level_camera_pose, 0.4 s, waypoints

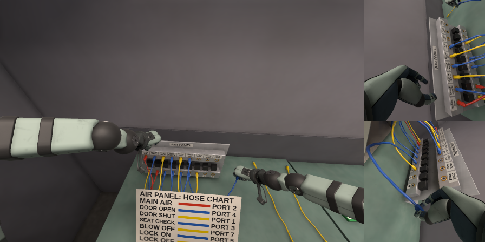R 299 619 356, 14 94 31, -78 -8 62, 3, tips 13 28 105, 13 50 106, 6 38 53, -8 36 47. L -131 396 372, -28 88 38, -71 7 -70, 17, tips 12 -19 105, 13 -60 105, 5 -36 62, -8 -34 55. Base. Camera 1598, 0 58 82, 100 0 0
R575655339514594531422492562003t500500500i500500500m500500500r500500500 L467599343472588538429507430017t500500500i500500500m500500500r500500500 B500500500

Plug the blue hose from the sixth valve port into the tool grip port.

R547641343497594534404488524000t503512496i502488496 L467599343472588538429508430017m500500501r500500499
